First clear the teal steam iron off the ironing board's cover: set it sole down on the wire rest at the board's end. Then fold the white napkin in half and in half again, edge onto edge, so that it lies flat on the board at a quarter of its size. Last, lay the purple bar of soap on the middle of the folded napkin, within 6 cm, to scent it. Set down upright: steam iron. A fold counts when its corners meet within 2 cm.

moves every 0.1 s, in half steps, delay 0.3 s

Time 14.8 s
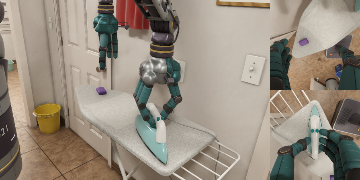C523 R524605438500600500402500481027t500471732i537527735m500527735r463527735e465459363 L464578538500600499496499400202t500620732i537383734m500383734r463383734e397408502

Rt500518492i500490496m500491496r500491496
Rt500519492i500490496m500490496r500490496
Rt500519493i500489497
Ri500489497m500490497r500490497
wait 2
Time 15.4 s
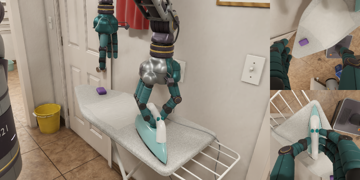C523 R524605438500600500402500481024t500473731i537525735m500525734r463525734e465459363 L464578538500600499496499400202t500620732i537383734m500383734r463383734e397408502

R502468496
R507446493
R524442489501512497500
R538450481500526500500
R556466472500534500500
R566478469502536499500
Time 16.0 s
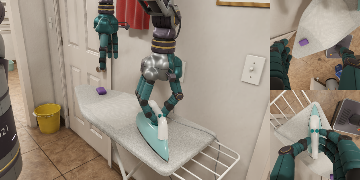C523 R526599437500600500401500484024t500472732i537525735m500525735r463525735e463456362 L464578538500600499496499400202t500620732i537383734m500383734r463383734e396408502

R568486468502538499500
R565486468501538497500
R564484469501538497500
R564486469501536497500
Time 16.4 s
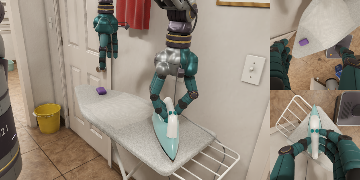C523 R538596432499600500400499507024t500473732i537525735m500525735r463525735e465458362 L464578538500600499496499400202t500620732i537383734m500383734r463383734e396408502

R566490465499536496500
R567494467499536496500
R566494469499538496500
R565496468499538496500
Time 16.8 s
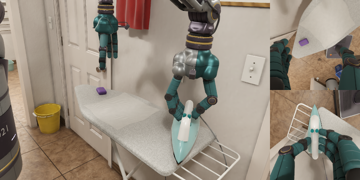C523 R555595425498600500408498539024t500472732i537525735m500525735r463525735e469468365 L464578538500600500496500400202t500620732i537383734m500383734r463383734e396408502

R564498469499536496500
R560500471499534496500
R545510477498526494500
R530522484498518494500
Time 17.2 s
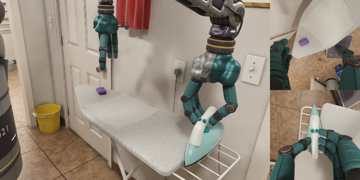C523 R570597419498600501422498563024t500472732i537525735m500525735r463525735e473482371 L464578538500600500496500400202t500620732i537383734m500383734r463383734e396408502

R514534493
R503538498
R496532498
R496518498
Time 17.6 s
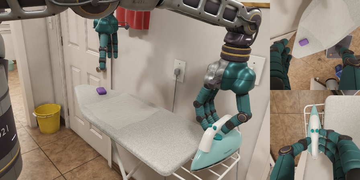C523 R577602416498600501433498574024t500472732i537525735m500525735r463525735e474494375 L464578538500600500496500400202t500620732i537383734m500383734r463383734e396408502

R496500498
R497500499t500514495i500492497m500493497r500492497
R496500498t500505498i500497499m500497499r500497499
R497496499t500499500i500501500m500501500r500501500
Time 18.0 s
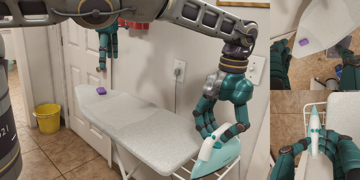C523 R578609416499600500432500574024t500472732i537525735m500525735r463525735e475500376 L464578537500600499496499400202t500620732i537383734m500383734r463383734e396408502

Rt500499500i500501500m500501500r500501500
Rt500498500i500502500m500502500r500502500
Rt500498500i500502500m500502500r500502500
R493498497t500494500i500506500m500506500r500506500
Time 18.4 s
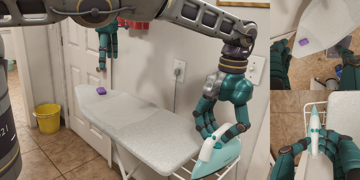C523 R578610416500600500432500574027t500471732i537527735m500526735r463526735e475499376 L464578538500600499496499400202t500620732i537383734m500383734r463383734e396408502

Rt500488500i500511500m500511500r500511500
Rt500487500i500513500m500513500r500513500
hold
hold
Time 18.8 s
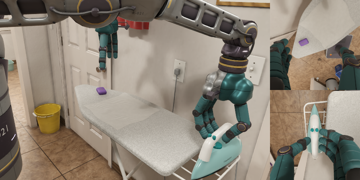C523 R578610416500600500432500573035t500467732i537530735m500530735r463530735e475500376 L464578538500600499496499400202t500620732i537383734m500383734r463383734e396408502

hold
hold
R493496497
R491496497
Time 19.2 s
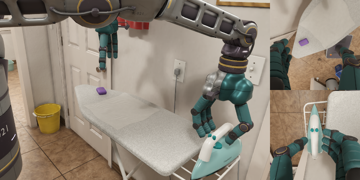C523 R578610416500600500432500573057t500456732i537542735m500541735r463542735e475500376 L464578538500600499496499400202t500620732i537383734m500383734r463383734e396408502

hold
hold
hold
hold
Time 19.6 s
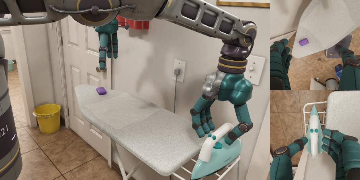C523 R577610416500600500432500573057t500456732i537542735m500541735r463542735e475499375 L464578538500600499496499400202t500620732i537383734m500383734r463383734e396408502

hold
hold
hold
hold
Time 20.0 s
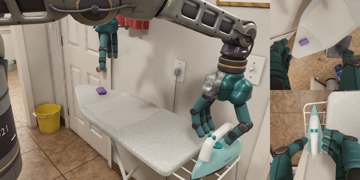C523 R577610416500600500432500573057t500456732i537542735m500541735r463542735e475498375 L464578538500600499496499400202t500620732i537383734m500383734r463383734e396408502

hold
hold
hold
hold
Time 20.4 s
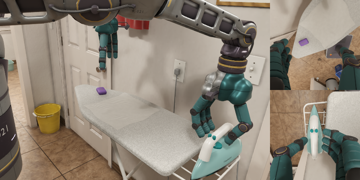C523 R577610416500600500432500573057t500456732i537542735m500541735r463542735e475498375 L464578538500600499496499400202t500620732i537383734m500383734r463383734e396408502

hold
R496492498 L497494499
R496484498e500508510 L497484499e510492500
R496470498e501494509 L498470497e511478502
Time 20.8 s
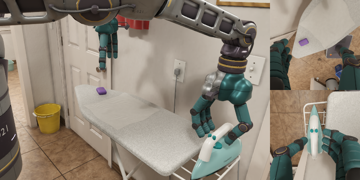C523 R577610416500600500432500573057t500456732i537542735m500541735r463542735e475498375 L464578538500600499496499400202t500620732i537383734m500383734r463383734e396408502

R495456496e501480509 L498456497e513464501
R495446496e500472510 L496448498e509460499
R494444499e500472510 L498446497e504460499
R494448499e500476510 L498448497e506462501
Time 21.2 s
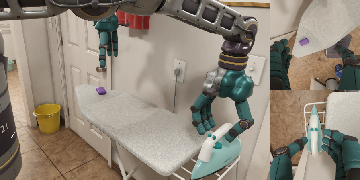C523 R577604416500600500432500573057t500455732i537542735m500541735r463542735e475493375 L464572538500600499496499400202t500620732i537383734m500383734r463383734e396403502

R495454496e500478510 L496452498e510462500
R495456496e501478512 L497456499e513462501
R495456496e501478512 L499456498e514464500
R494458499e500480510 L498456497e513464501
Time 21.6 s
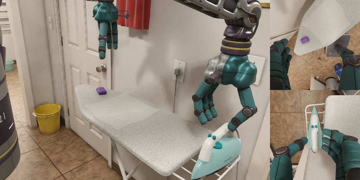C523 R577594416500600500432500573057t500455732i537542735m500541735r463542735e475483375 L463562538500600500496500400202t500620732i537383734m500383734r463383734e395393502

R494456499e501480509 L498456497e513464501
R495456496e501480509 L498456497e513464501
R495456496e500480510 L496456498e513464501
R495458496e501480512 L496456498e513464501
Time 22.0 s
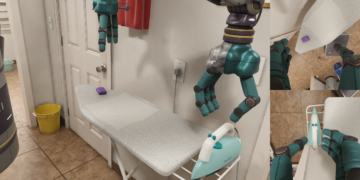C523 R577585416500600500432500573057t500455732i537542735m500541735r463542735e475474375 L464553538500600499496499400202t500620732i537383734m500383734r463383734e395385502

R496462498e501484512 L498462497e518466502
R496474498e501494512 L498476497e523474501
hold
hold
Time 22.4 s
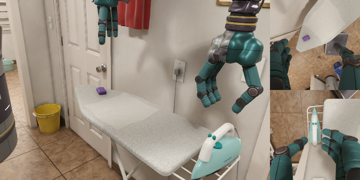C523 R577577416500600500432500573057t500455732i537542735m500541735r463542735e475466375 L464545538500600499496499400202t500620732i537383734m500383734r463383734e395376502

R493496497 L497494499
hold
hold
R481500511499490498500t500497500i500503500m500504500r500503500 L497502495500490500500t500496500i500504500m500504500r500504500
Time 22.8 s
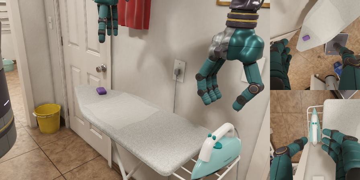C523 R577577416500600500432500573057t500455732i537542735m500541735r463542735e475465375 L464544538500600499496499400202t500620732i537383734m500383734r463383734e396374502

R466508525501480497500t500491500i500509500m500509500r500509500 L498510494499480498500t500490500i500510500m500510500r500510500
R452514540501472497500t500486500i500514500m500514500r500514500 L498518494501470497500t500488500i500512500m500512500r500512500
R443514544501468497500t500483500i500517500m500517500r500517500 L496520493501466497500t500490500i500511500m500511500r500511500
R439514549501464497500t500482500i500518500m500518500r500518500 L496520491499464496500t500492500i500511500m500511500r500511500
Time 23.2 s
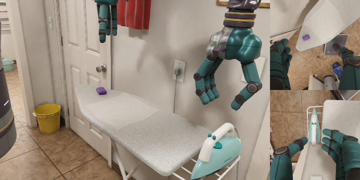C523 R575577418500600500429500570061t500454732i537543735m500543735r463543735e475463375 L463545537500600499501499400202t500617732i537386735m500386735r463386735e397374502

R439514546501464497500t500486500 L496520491499464496500t500494500i500511500m500511500r500511500
R441516548502464499500i500507499 L496520491501464497500t500494500i500511500m500511500r500511500
R442516549502464499500 L497520492501464497500t500493500i500511500m500511500r500511500
R442518549502466499500 L497520492499466496500t500492500i500511500m500511500r500511500
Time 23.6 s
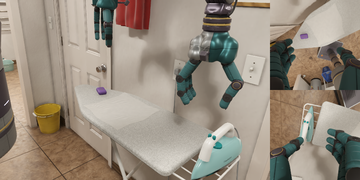C523 R564581428504600500414503550099t500436732i537563735m500563735r463563735e473451373 L464550536502600499527498404174t500604732i537402735m500402735r463402735e401376501

R441518548502466499500i500501500 L496522491499466496500t500491499i500511500m500511500r500511500
R441516548502464499500 L496520493499464496500t500491499i500511500m500511500r500511500
R441514548502464499500 L497520492501464497500t500491499i500512500m500512500r500512500
R441518548500466500500 L497520492501466497500t500490500i500512500m500512500r500512500
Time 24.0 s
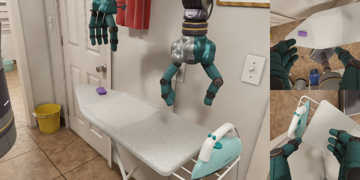C523 R550587439506600501403506522108t500430732i537567734m500567735r463567735e471444374 L464557535504600499555497417149t500595733i537417735m500417735r463417735e406377501

R442518547499466498500 L496520491499466496500t500490500i500505500m500505500r500505500
R442518549501466497500 L496522491499464496500t500489500i500504500m500504500r500504500
R441516548502464499500 L496520493501464497500t500489500i500502500m500502500r500502500
R441520545502464499500 L497520492501464497500t500501500i500501500m500501500r500501500
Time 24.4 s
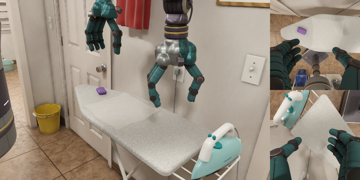C523 R538591450508600502400508495109t500430732i537568735m500567735r463567735e469441378 L464562534506600499576495435126t500584732i537430735m500430735r463430735e411379500

R444522545502466499500 L498520489501466497500t500497500i500504500m500504500r500504500
R444524545502468499500 L496522491501466497500t500499500i500501500m500501500r500501500
R445528547501472497500 L497520492499464496500t500495500
R442534547501476497500 L497520492499464496500t500495500
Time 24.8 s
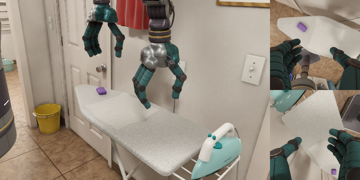C523 R526597461509600505406510468109t500430732i537568735m500567735r463567735e468441383 L463568533507600501591494459118t500578732i537432735m500432735r463432735e416382498

R442538549502478499500 L496520493499464498500t500495500
R442542547500480500500 L497522492499466498500t500496500i500502500m500502500r500502500
R442544547500480500500 L499522491499466496500t500490500i500505500m500505500r500505500
R442546547502480499500 L497522492501464497500t500499500i500499500m500499500r500499500
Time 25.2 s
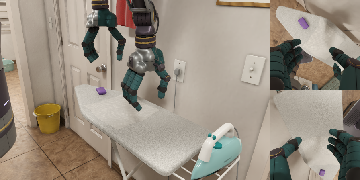C523 R515603470510599506413511452109t500430732i537568735m500567735r463567735e467443388 L463572532509600502598492483112t500574732i537433735m500433735r463433735e420383498

R444542545503482498500 L496520493501464497500i500498500m500498500r500498500
R452536540501484497500 L499524491501466497500
R461528531501486497500 L496534491498466497500
R478514517502492499500 L498556489498468497500
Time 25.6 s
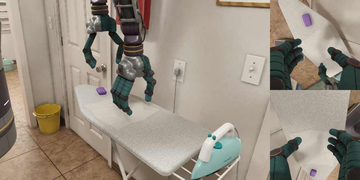C523 R502615482509599507422512438109t500430732i537568735m500567735r463567735e465450400 L463579531509599504599490514107t500569732i537433735m500434735r463434735e427388497

R489502502 L498574489501470497500
L499584488501470497500
L498584487499470496500
L497584488499470496500
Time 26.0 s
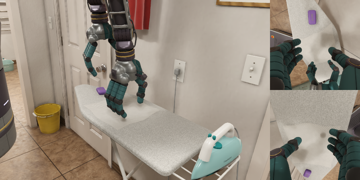C523 R497620486510599508427512433109t500430732i537568735m500567735r463567735e463453405 L463592529509599506592490539109t500570732i537433735m500433735r463433735e434397503

R497496499 L496580491498470494500e514584578
L497570492498474494500e508578569
L499554491498480494500e501564558
L498528494498490497500e498540536
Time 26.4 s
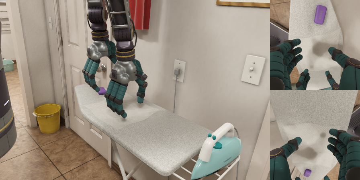C523 R497619486509599508427513433109t500430732i537568735m500567735r463567735e464452404 L463611527508599509579489560109t500570732i537433735m500433735r463433735e441414516

hold
hold
L498496497499500498500
hold
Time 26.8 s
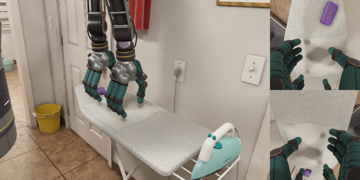C523 R497620486509599508427512433109t500430732i537568735m500567735r463567735e464453404 L463619526508599509573488567109t500570732i537433735m500433735r463433735e441422523

hold
L497496499
R499496498 L496494498
L496492498
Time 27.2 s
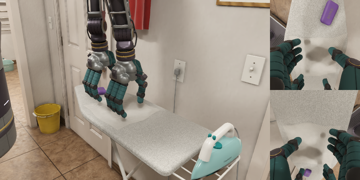C523 R497619486509599508427512433109t500430732i537568735m500567735r463567735e464453404 L463619526509599508573488567109t500570732i537433735m500433735r463433735e440422524

R499496498
hold
hold
R497520499 L497520495
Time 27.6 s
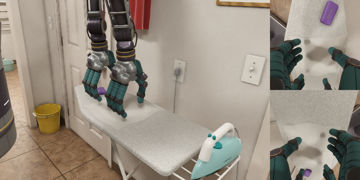C523 R497619486509599508427512433109t500430732i537568735m500567735r463567735e464453404 L463618526509599508573488567109t500570732i537433735m500433735r463433735e440421524

R497540502 L496542493
R497544502 L495546496
R498530501 L497532499
R496520498 L498520497
R497516495 L494514495
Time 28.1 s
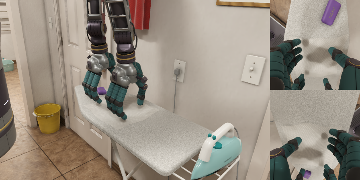C523 R497626487509599508427512433109t500430732i537568735m500567735r463567735e464459406 L463625526509599508573488567109t500570732i537433735m500433735r463433735e442429528

R499506491 L496506491
R500502486r500501500 L500500486
R500502471 L500500471
R501502456 L500500457502500499500
